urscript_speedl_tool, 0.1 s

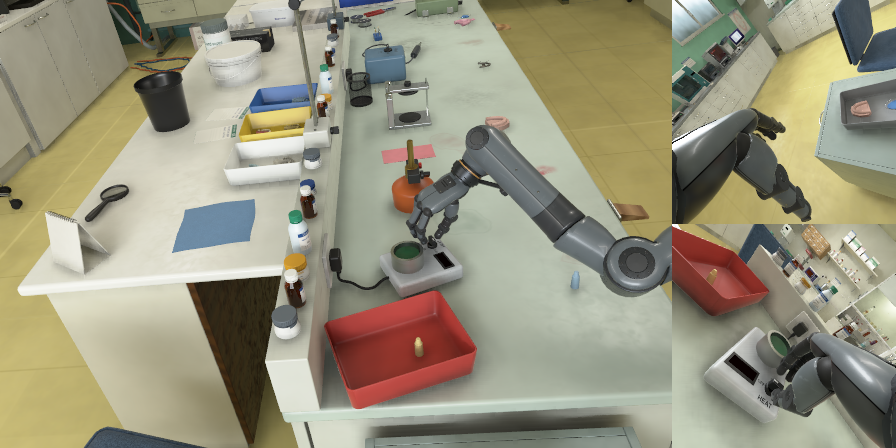R 104 726 978, -21 98 7, -93 -17 -33, 21, tips 17 30 123, 25 67 124, 6 67 124, -13 40 66. L 437 533 258, 0 100 0, 74 0 67, 96, tips 17 13 122, 29 -106 123, 6 -107 125, -18 -107 121. Camera 792, -8 56 82, 99 14 0

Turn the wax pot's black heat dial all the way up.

speedl(in_tool([0.005, -0.004, 0.032, 0.03, 0.01, 0.03]), a=5) # right
rq_move(213) # right
set_thumb([-0.002, 0.023, 0.003]) # right
set_index([0.000, -0.015, -0.005]) # right
set_middle([0.000, -0.016, -0.004]) # right
set_ring([0.000, 0.000, 0.000]) # right
speedl(in_tool([0.000, 0.000, 0.000, 0.00, 0.00, 0.00]), a=5) # left
rq_move(0) # left
set_thumb([0.000, 0.000, 0.000]) # left
set_index([0.000, 0.000, 0.000]) # left
set_middle([0.000, 0.000, 0.000]) # left
set_ring([0.000, 0.000, 0.000]) # left
